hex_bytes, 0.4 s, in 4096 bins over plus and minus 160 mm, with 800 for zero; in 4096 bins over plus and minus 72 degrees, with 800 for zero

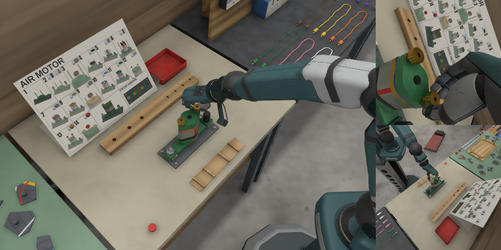R 29 800 635, 9 95 30, -94 -3 35, 22, tips 15 28 124, 21 66 125, 4 65 125. Base. Camera 964, 0 82 58, 100 0 0

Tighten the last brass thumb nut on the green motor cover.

7EC7FA80382287E899F838148D37B77FB7847D97FF7C87EC800800800
